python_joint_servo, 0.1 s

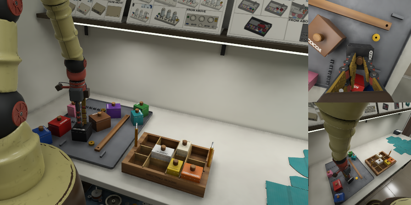R joints -42 17 40 96 0 27 86, 408 338 949, 0 0 -100, -69 -72 0, 19. Torso joints 344. Base. Camera -55 -549 1545, 65 61 -45, 71 -70 6
arm.servo_j([-0.731, 0.291, 0.701, 1.670, -0.004, 0.475, 1.502])
arm.gripper.move(0.019)
torso.move(0.344)
base.move(0.000, 0.000, 0.000)

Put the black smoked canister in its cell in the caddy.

arm.servo_j([-0.730, 0.267, 0.691, 1.683, -0.004, 0.496, 1.501])
arm.gripper.move(0.000)
